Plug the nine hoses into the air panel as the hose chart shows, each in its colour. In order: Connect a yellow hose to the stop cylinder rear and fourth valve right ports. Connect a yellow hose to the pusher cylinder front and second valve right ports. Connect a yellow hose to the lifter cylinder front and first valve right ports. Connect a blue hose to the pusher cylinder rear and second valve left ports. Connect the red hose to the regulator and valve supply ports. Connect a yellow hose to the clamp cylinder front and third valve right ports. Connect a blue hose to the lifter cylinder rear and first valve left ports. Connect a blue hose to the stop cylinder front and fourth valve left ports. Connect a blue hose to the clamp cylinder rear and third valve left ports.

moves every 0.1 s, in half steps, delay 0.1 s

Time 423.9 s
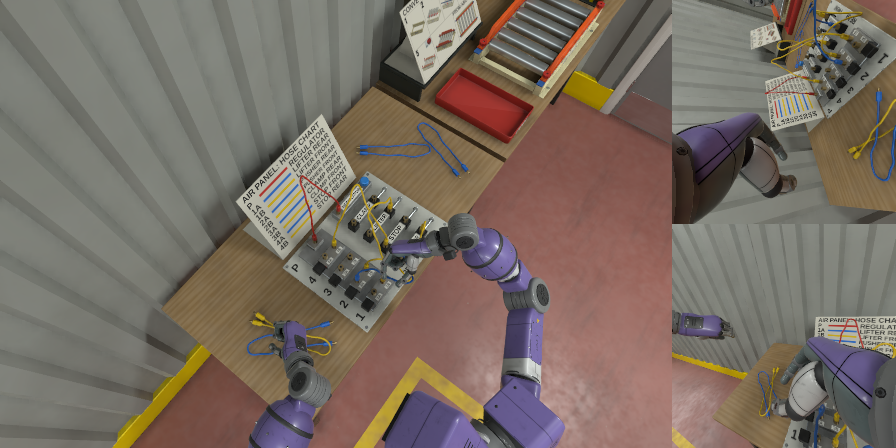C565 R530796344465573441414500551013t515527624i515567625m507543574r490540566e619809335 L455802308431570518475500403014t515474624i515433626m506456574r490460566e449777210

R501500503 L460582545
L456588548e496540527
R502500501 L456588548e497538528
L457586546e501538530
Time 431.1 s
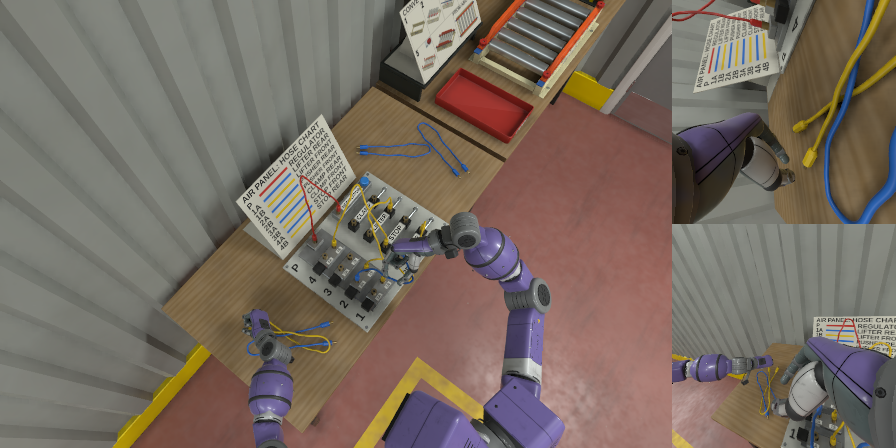C565 R531795345465573442414500551013t515527624i515567625m507543574r490540566e620809335 L421877333429570504495500400006t515468624i516437626m506456564r490459559e456820236

L508486502r500501505
R500500500 Lm500500502r500501504
Lm500500502
Lm500500502
Lm500500502r500500501
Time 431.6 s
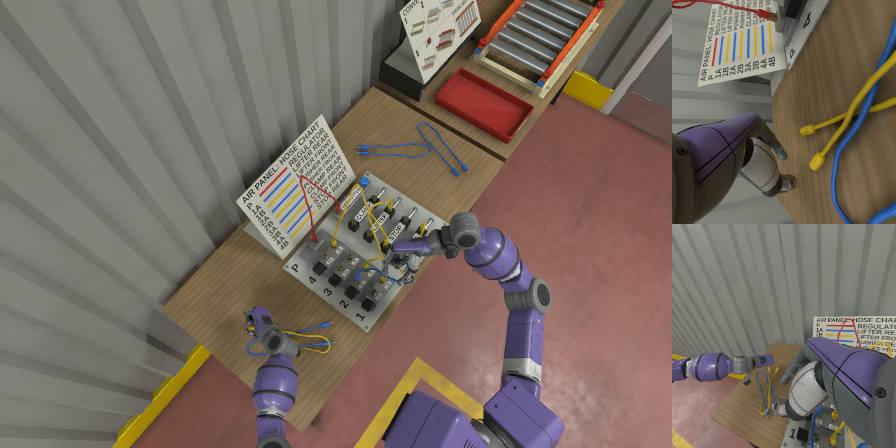C565 R531795345465573442414500551013t515527624i515567625m507543574r490540566e620809335 L423874333429570499502500400013t515473625i515433625m507457570r490460565e457818238

Lm500500502
Lm500500502
Lm500500502
Lm500499502
hold
L501502498
L504508497499502502500
L509516495499506502500
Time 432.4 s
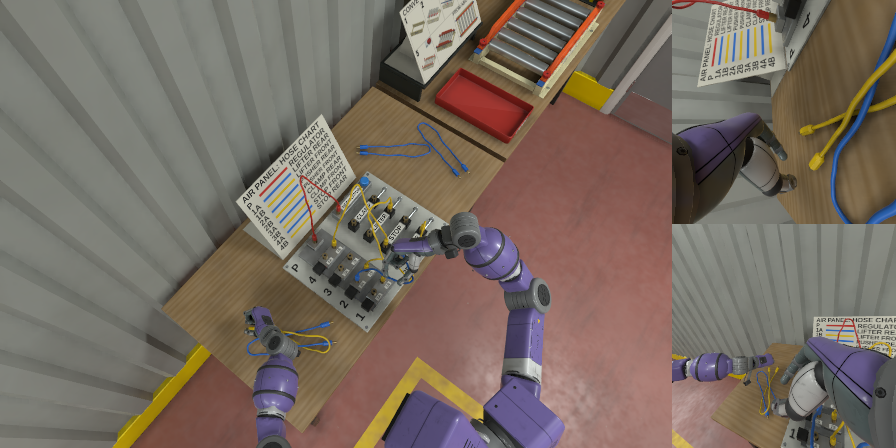C565 R531796345465573442414500551013t515527624i515567625m507543574r490540566e620809335 L423874333428570499502500400013t515473625i515433625m507457574r490460566e457818238

L514526494497512501500
L515532492497514501500
L512532495497512501500
L509532495498508499500
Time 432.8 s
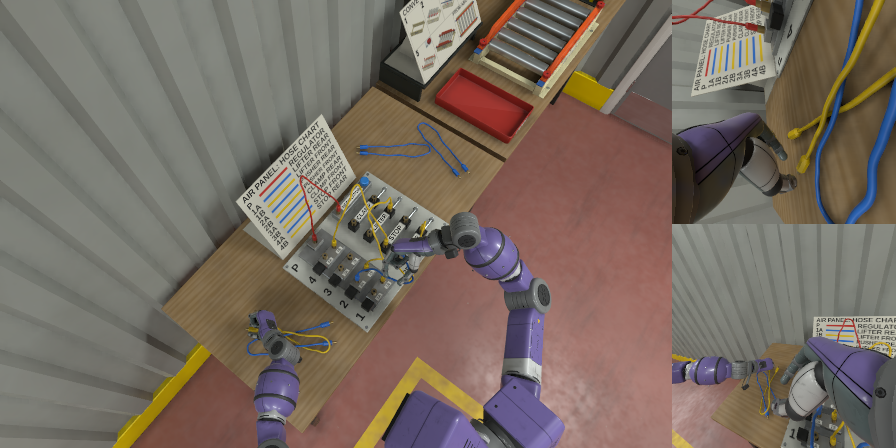C565 R531796345465573442414500551013t515527624i515567625m507543574r490540566e620809335 L426880332428569504494499400013t515473625i515433625m507457574r490460566e456820236

L504526497500504500500
L500522500
L500516500
L500510500
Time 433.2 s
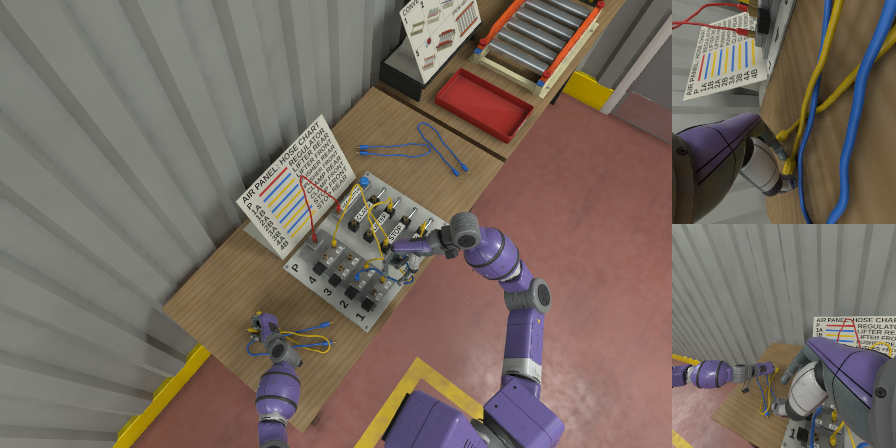C565 R531796345465573442414500551013t515527624i515567625m507543574r490540566e620809335 L426885332428569505491498400013t515473625i515433625m507457574r490460566e457823235

L500504500
hold
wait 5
L500502500t500494499i500504500
hold
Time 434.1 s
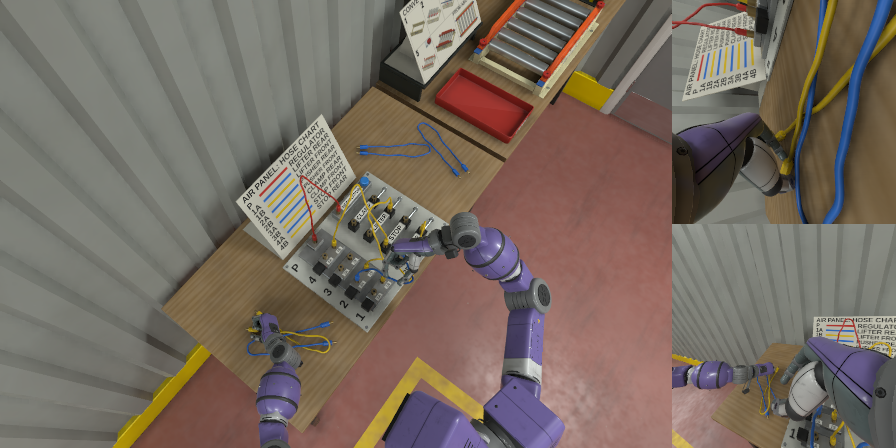C565 R531796345465573442414500551013t515527624i515567625m507543574r490540566e620809335 L426886332428569506491499400013t515473625i515433625m507457574r490460566e457824236

Lt500494500i500505500
Li501506500
L498502499t500497501i501506500
Lt500496500i501507500
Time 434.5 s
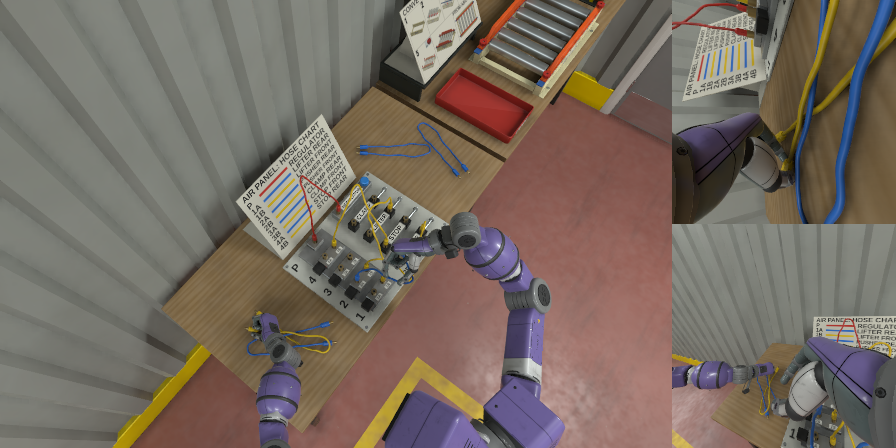C565 R531796345465573442414500551013t515527624i515567625m507543574r490540566e620809335 L426886332428569506491499400006t515467625i515436626m507457574r490460566e457824236

Lt500495500i501508500
Lt500498499i501505499
Lt502485495i503516494m500500499r500500498
Lt503473488i505528486m500500497r500500497
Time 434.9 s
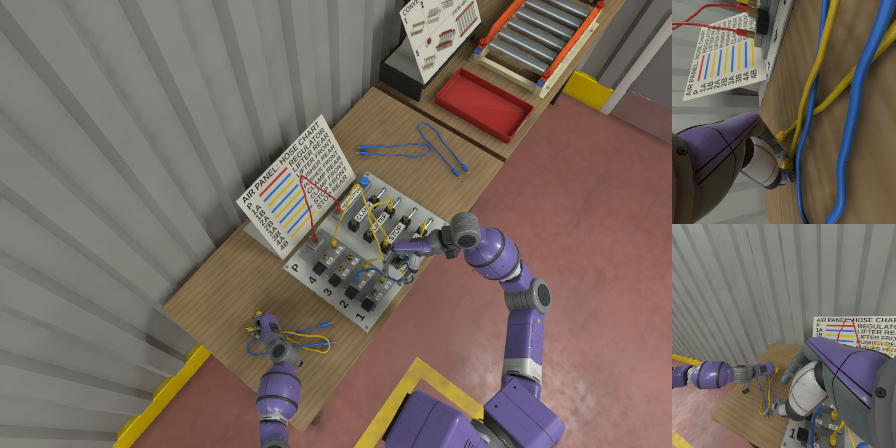C565 R531796345465573442414500551013t515527624i515567625m507543574r490540566e620809335 L426885332428569506491499400003t515466625i515439627m507457574r490460566e457824236

Lt505465483i507535481
Lm500500497r500500497
L501504498m500500497r500500497
L501498498m500500497
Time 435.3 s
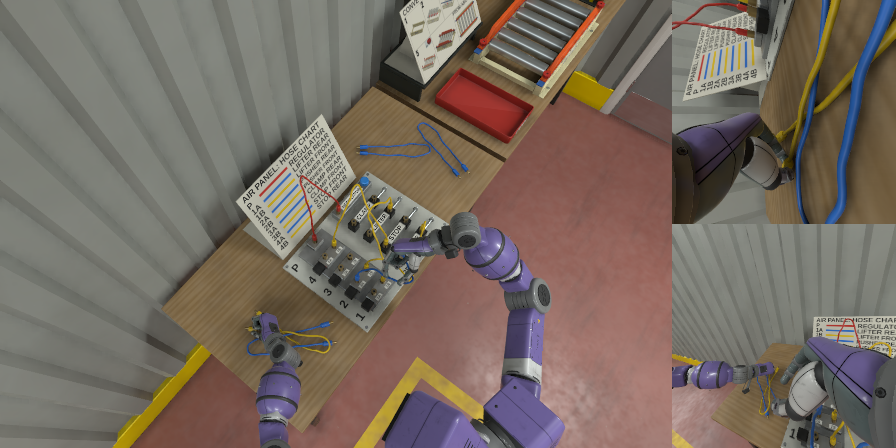C565 R531796345465573442414500551013t515527624i515567625m507543574r490540566e620809335 L426885332428569506491499400000t515463624i516440626m507456571r490460562e457824236

L499492497m500500497r500500497
L500484500502500501500t504470486i506532484m500500497
L500476500t503477490i504525489m500500497r500499497
L504470500502502505500t503484494i503517493m500500497r500499497
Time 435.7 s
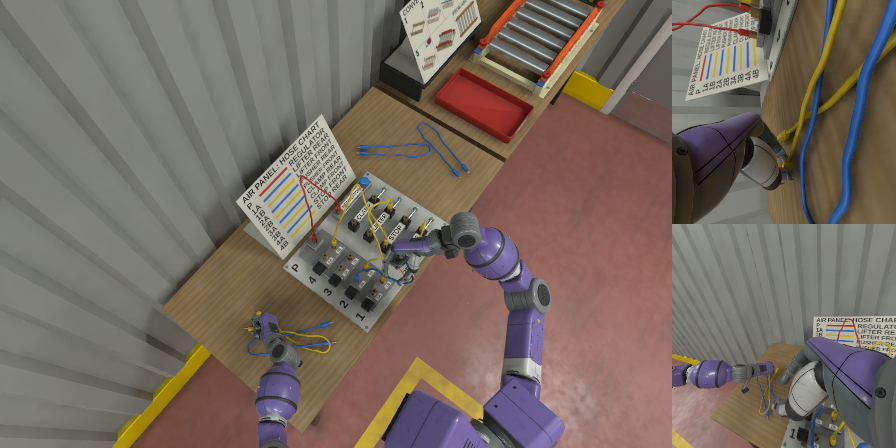C565 R531796345465573442414500551013t515527624i515567625m507543574r490540566e620809335 L426883332428569506491499400000t515463624i516440626m507456567r490460559e457823235

L506466501502504510500m500500497
L510460498502506514500r500499498e489480490
L513454497503508517500m500499498
L514450498505508521500
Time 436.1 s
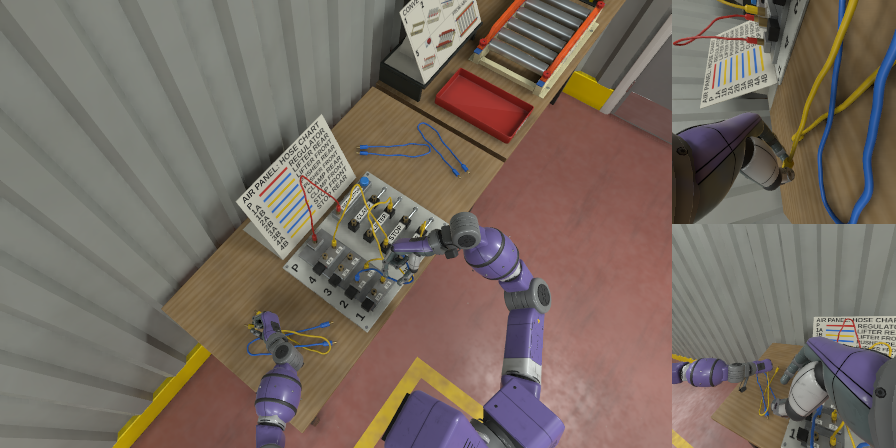C565 R531795345465573442414500551013t515527624i515567625m507543574r490540566e620809335 L428875332423563510488500401001t515464624i517440626m507456564r490458556e455820233

L517448497505510525500t502484495r500498500
L520446496506512529500
L522450495506514532500t503482494i502520493
L523448494507514535500t503484494i502518494e491492482
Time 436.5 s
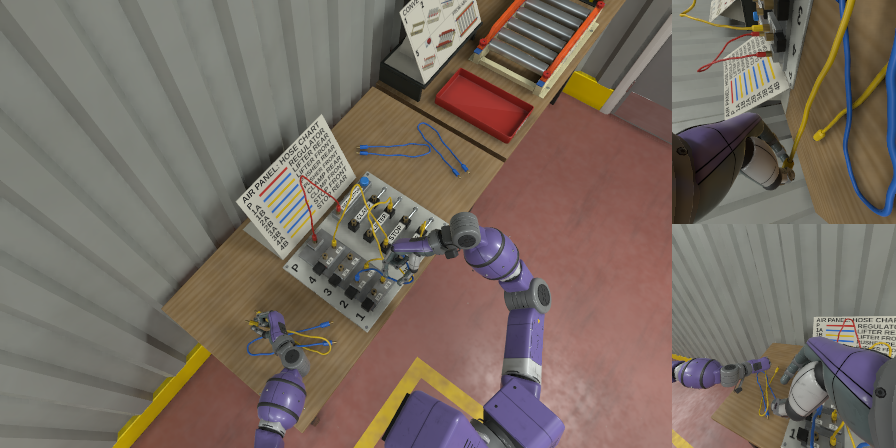C565 R531796345465573442414500551013t515527624i515567625m507543574r490540566e620809335 L431863332413546519479501402001t515464624i517440626m507455563r490457556e453818230

L523448494509514536500t503482493i502519493e492488485
L521442493509514536500t502483494i501518493
L522440491509512536500t502482493i501520492
L521436490511512537500t502484494i501518493
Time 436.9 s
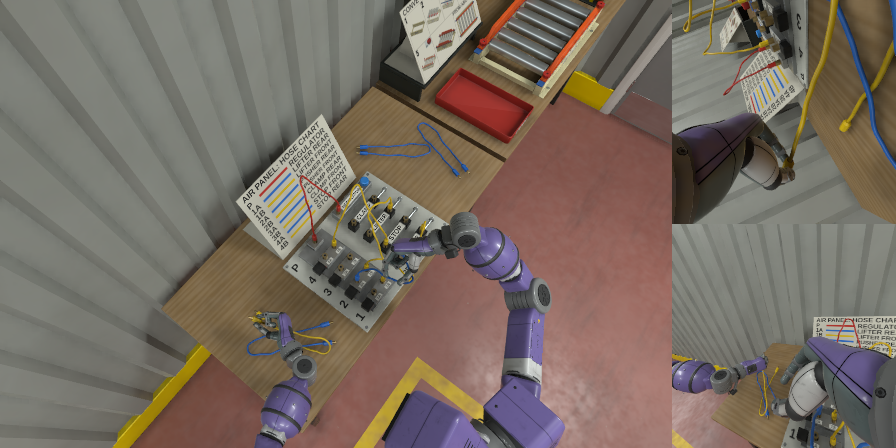C565 R531795345465573442414500551013t515527624i515567625m507543574r490540566e620809335 L436851331407521530469501405001t516464624i516440626m507455563r490456556e451816226

L520432487514510536500t503480493i504521492
L520424487514510536500t503477491i504524490e491484482
L520422487514508536500t503473489i505527488e492478485
R498500499 L518418486514508534500t503471487i504531485e492478485
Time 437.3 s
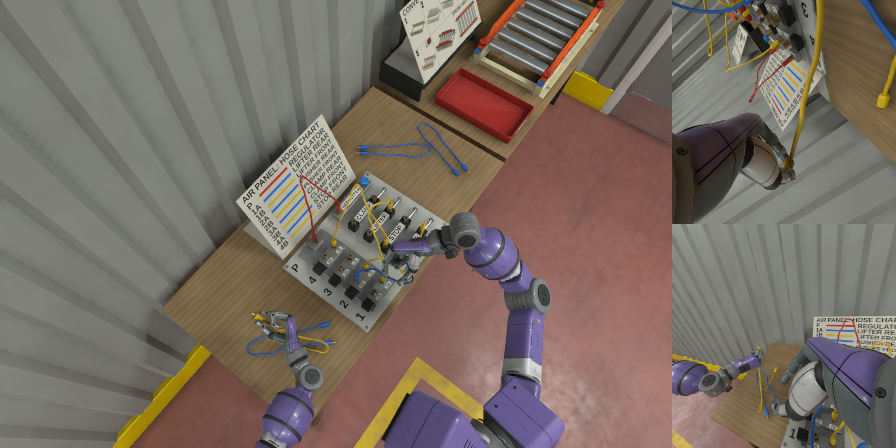C565 R531796345465573442414500551013t515527624i515567625m507543574r490540566e620809335 L440834328408494538462500408001t516464624i520440626m507455563r490456556e449814222

R496502500 L516414486514506531500t503478491i499524489r500500499e493478483
R494506499500502500500 L515414487513506529500t504483494i501520492m500499499e493474483
R492506498500504500500 L514408489512506526500t504484494i502518493e493470483
R490508497498506499500 L514414489509504522500e493468483
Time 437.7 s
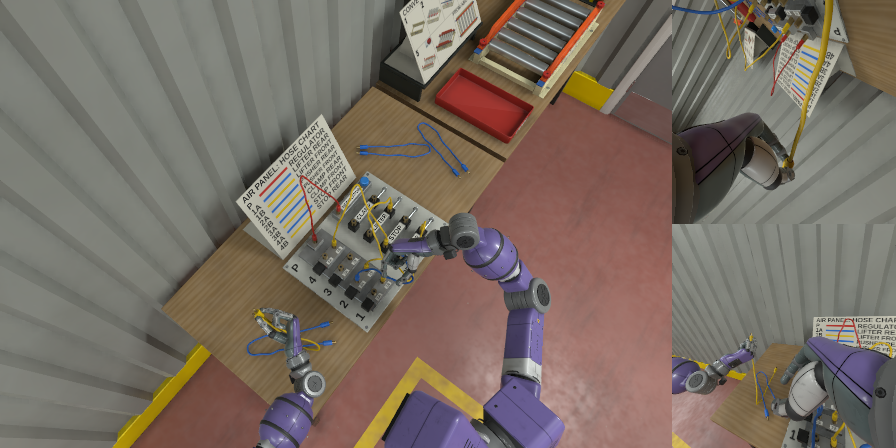C565 R530796345464573442415500552013t515527624i515567625m507543574r490540566e620809335 L444815325414470541457500410001t516464624i516440626m507455562r490456555e447808218

R487508496500506500500 L512408490508504520500t502482494i503519493e495466484
R484510497500508500500 L509408491508504515500t502478492i504522491m500501501r500500501e496464485
R482514496500510500500 L509408491507504512500t502475490i505525489e499462488
R480514495500510500500 L509410491506502510500t501476490i504524490e498460486
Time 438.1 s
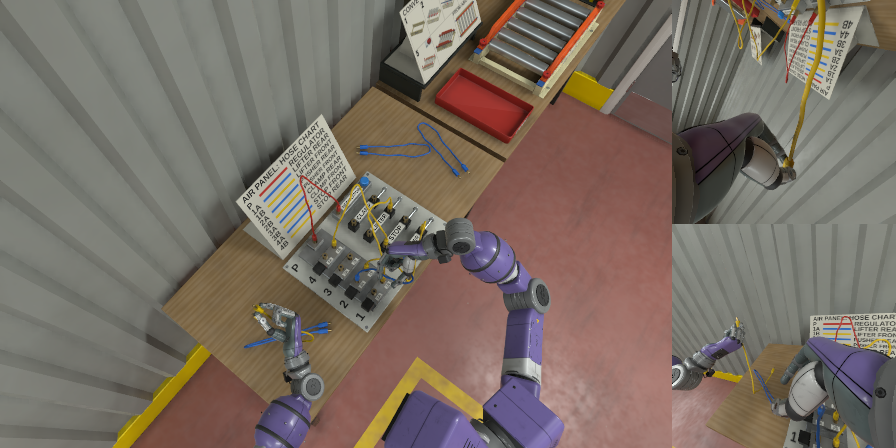C565 R527798344462573444418500557013t515527624i515567625m507543574r490540566e620810335 L447796323420457541454500411001t518464625i516441626m507455562r490456555e446801215

R479514497500510500500 L510408494505502509500t500484494i503517494e501456489
R478516496500510500500 L510406494504502506500
R478514496499510502500 L508408493504502506500i500518493
R476518495500510500500 L508408493504502506500
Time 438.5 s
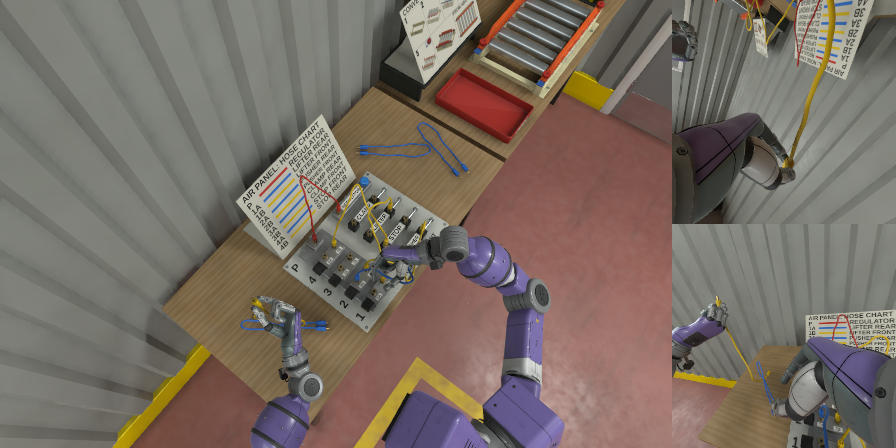C565 R523801343458573447422500562013t515527624i515567625m507543574r490540566e620811334 L449776322423451541453500412001t516464624i516440626m507455563r490456556e446792212

R476514495500512500500 L508406493504502506500e507452490
R478514496500512500500 L507410495504504506500
R478516496500510500500 L507412495503504508500
R479518494500510500500 L505422494504502506500
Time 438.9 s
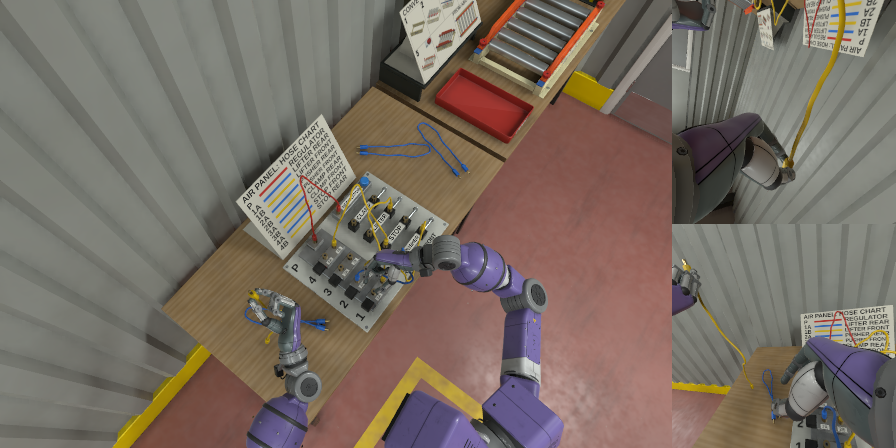C565 R518804343453573450427501569013t515527624i515567625m507543574r490540566e619812335 L451757321427446541451500413001t516464624i516440626m507455563r490456556e447783210

R479522494500510500500 L505430494504502506500
R479524494502510501500 L507444495e509470495
R479526494500510500500 L506456496503502504500e508474497
R479530494500508500500 L504470497
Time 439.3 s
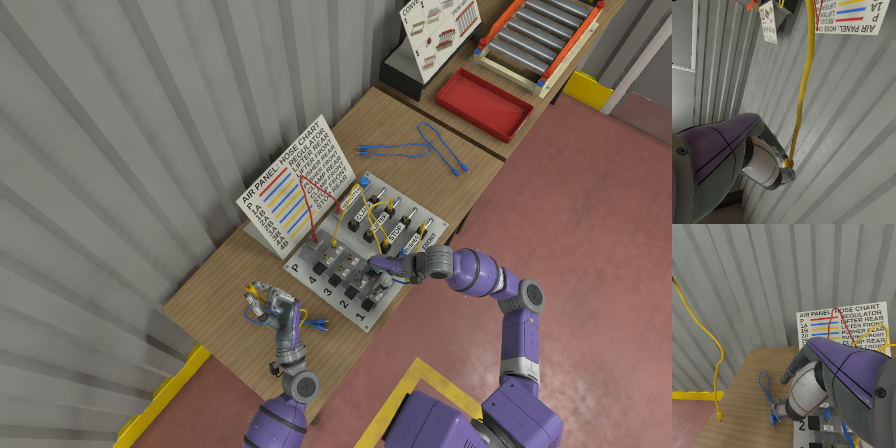C565 R513809341450573454432500574013t515527624i515567625m507543574r490540566e617814335 L452743319429443541450500413001t516464624i516440626m507455563r490456556e449777209

R478532496500508500500 L501482498501500503500
R479536494500508500500 L501498498501500503500
R479538494500508500500 L502506501
R479540494500508500500 L500514500
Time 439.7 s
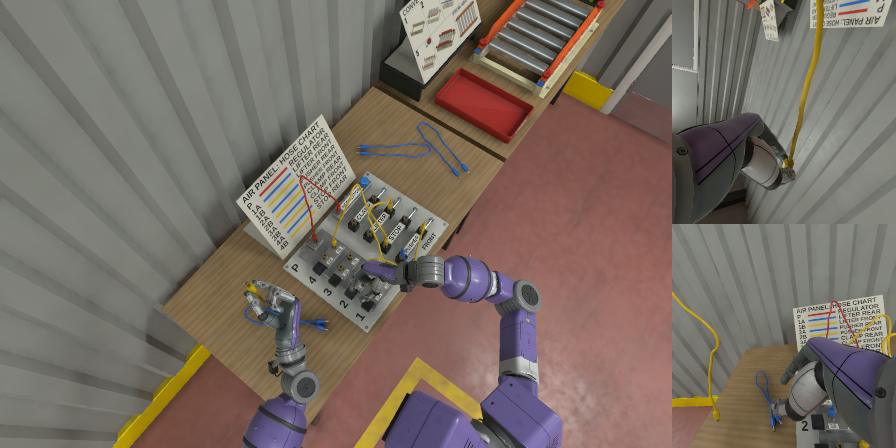C565 R508816340447573457437501577013t515527624i515567625m507543574r490540566e616817335 L453740319430441541450500414001t516464624i516440626m507455563r490456556e449775208

R479542494500508500500 L500518500
R480542495500508500500 L500522500
R481538493500506500500 L500520500
R488524496 L500512500
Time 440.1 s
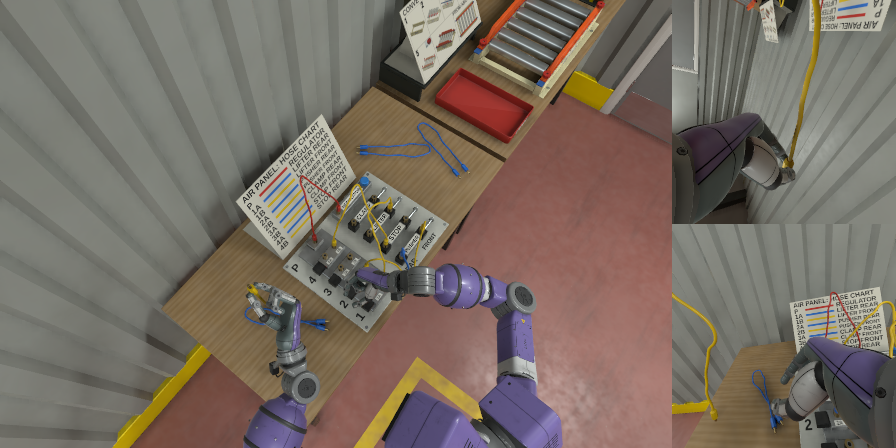C565 R504825339445573459441501581013t515527624i515567625m507543574r490540566e614821334 L453744319430441541450500414001t516464624i516440626m507455563r490456556e449777209

hold
R500500500
L500500500
hold
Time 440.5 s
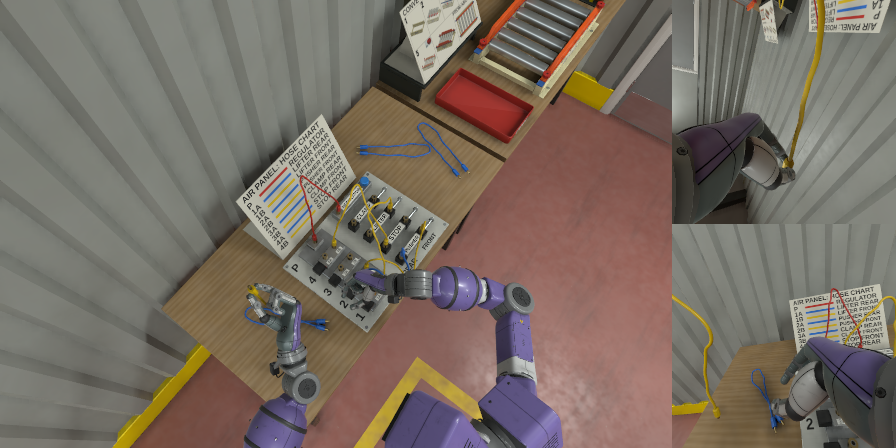C565 R503827339445573460442501581013t515527624i515567625m507543574r490540566e613822334 L453745319430441541450500414001t516464624i516440626m507455563r490456556e448778209

hold
R498502499 L500502500
R492516498500504500500 L500508500
R484532497500506500500 L500516500
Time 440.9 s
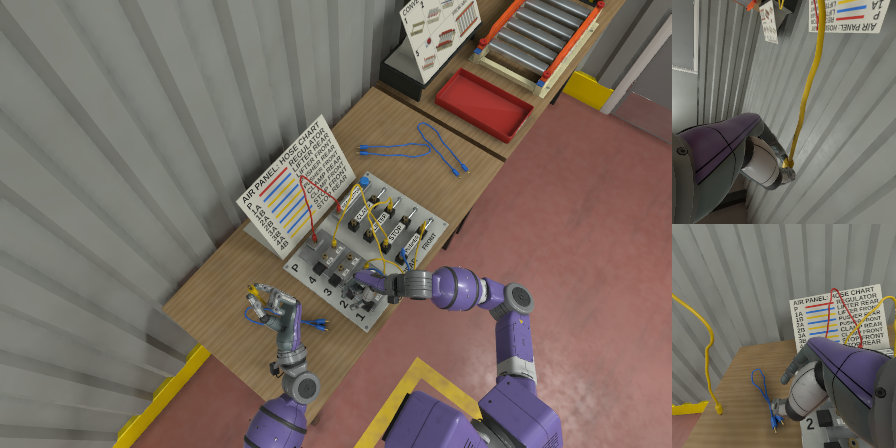C565 R502828339445573460442501581013t515527624i515567625m507543574r490540566e613822334 L453745319430441541450500414001t516464624i516440626m507455563r490456556e448778209

R479540494500508500500 L498520499
R479544494500508500500 L500520500
R479544494502508501500 L500522500
R479542494500508500500 L500522500
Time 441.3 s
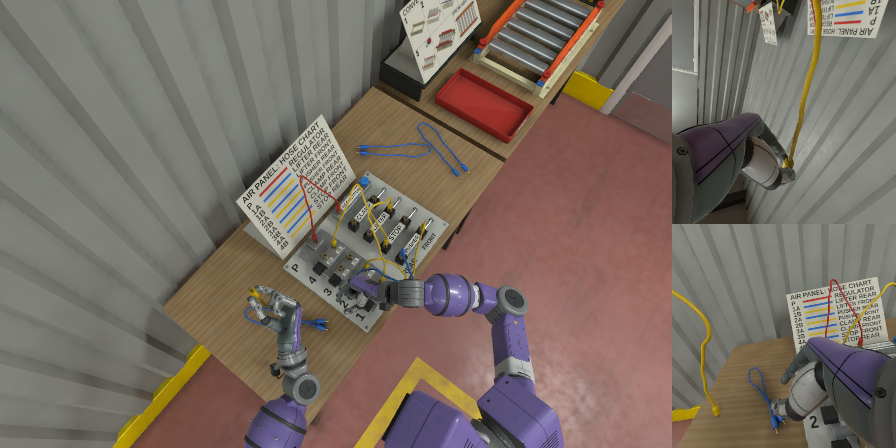C565 R498836338443573463446501584013t515527624i515567625m507543574r490540566e610827333 L453749319430441541450500414001t516464624i516440626m507455563r490456556e448781209

R479540492500508500500 L500520500
R479542492500506500500 L500520500
R479542494500506500500 L500520500e500502500
R479542494500508500500e483522494 L500520500e500504500
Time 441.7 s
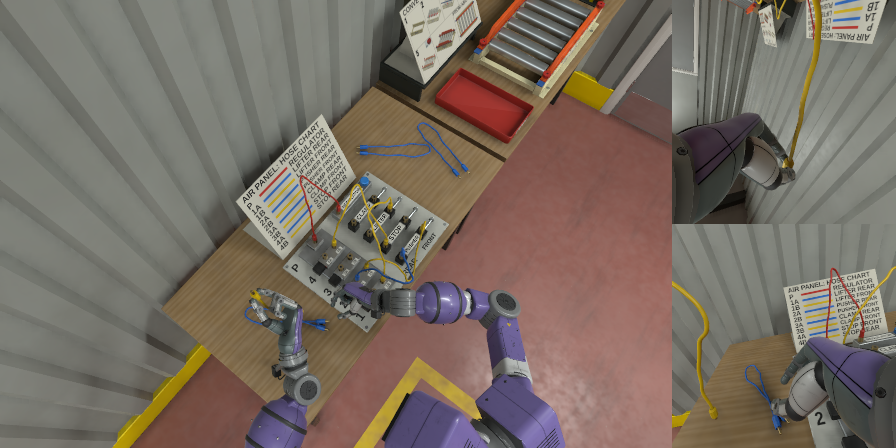C565 R493845337441573466451501587013t515527624i515567625m507543574r490540566e607832331 L453754319430441541450500414001t516464624i516440626m507455563r490456556e447783209

R480538495500508500500e486518493 L500518500
R482534496502506501500 L500516500
R485532495500506500500 L500516500t500484494
R487526496 L500516500
